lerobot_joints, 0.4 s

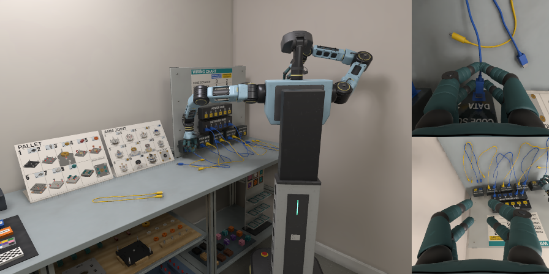R joints 133 40 -87 115 110 -74 -48, 403 -17 530, 45 37 -81, -64 77 0, 25, tips 19 -20 131, 19 20 131, -19 20 131, -19 -20 131. L joints 69 96 -106 78 103 -58 -61, 282 622 76, -4 -5 -100, -79 62 0, 0, tips 19 4 130, 19 -5 132, -19 -14 130, -19 12 130. Torso joints 835. Base. Camera -1465 305 626, 96 12 -25, 12 -99 -2
{"right_j1.pos": 132.9, "right_j2.pos": 39.7, "right_j3.pos": -87.4, "right_j4.pos": 115.5, "right_j5.pos": 110.0, "right_j6.pos": -74.3, "right_j7.pos": -47.9, "right_grip.pos": 22, "right_thumb_x.pos": 18.6, "right_thumb_y.pos": -20.4, "right_thumb_z.pos": 131.0, "right_index_x.pos": 18.6, "right_index_y.pos": 20.5, "right_index_z.pos": 130.9, "right_middle_x.pos": -18.6, "right_middle_y.pos": 20.0, "right_middle_z.pos": 131.1, "right_ring_x.pos": -18.6, "right_ring_y.pos": -20.2, "right_ring_z.pos": 130.9, "left_j1.pos": 68.9, "left_j2.pos": 96.1, "left_j3.pos": -105.6, "left_j4.pos": 78.1, "left_j5.pos": 103.3, "left_j6.pos": -57.8, "left_j7.pos": -61.2, "left_grip.pos": 0, "left_thumb_x.pos": 18.9, "left_thumb_y.pos": 3.8, "left_thumb_z.pos": 129.7, "left_index_x.pos": 18.6, "left_index_y.pos": -5.3, "left_index_z.pos": 131.6, "left_middle_x.pos": -18.6, "left_middle_y.pos": -13.7, "left_middle_z.pos": 130.3, "left_ring_x.pos": -18.6, "left_ring_y.pos": 11.6, "left_ring_z.pos": 130.4, "t1.pos": 835.4, "forward.pos": 0.0, "left.pos": 0.0, "turn_left.pos": 0.0}

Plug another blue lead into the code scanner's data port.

{"right_j1.pos": 132.9, "right_j2.pos": 39.5, "right_j3.pos": -87.5, "right_j4.pos": 115.3, "right_j5.pos": 110.0, "right_j6.pos": -74.3, "right_j7.pos": -47.9, "right_grip.pos": 22, "right_thumb_x.pos": 18.6, "right_thumb_y.pos": -20.2, "right_thumb_z.pos": 131.0, "right_index_x.pos": 18.6, "right_index_y.pos": 20.8, "right_index_z.pos": 131.2, "right_middle_x.pos": -18.6, "right_middle_y.pos": 20.0, "right_middle_z.pos": 131.1, "right_ring_x.pos": -18.6, "right_ring_y.pos": -19.6, "right_ring_z.pos": 131.0, "left_j1.pos": 68.9, "left_j2.pos": 94.4, "left_j3.pos": -105.6, "left_j4.pos": 75.0, "left_j5.pos": 104.5, "left_j6.pos": -57.8, "left_j7.pos": -62.8, "left_grip.pos": 0, "left_thumb_x.pos": 18.7, "left_thumb_y.pos": -21.1, "left_thumb_z.pos": 113.4, "left_index_x.pos": 18.6, "left_index_y.pos": 33.9, "left_index_z.pos": 99.4, "left_middle_x.pos": -18.6, "left_middle_y.pos": 23.4, "left_middle_z.pos": 104.6, "left_ring_x.pos": -18.6, "left_ring_y.pos": -25.2, "left_ring_z.pos": 103.8, "t1.pos": 835.4, "forward.pos": -0.1, "left.pos": -0.1, "turn_left.pos": 0.0}
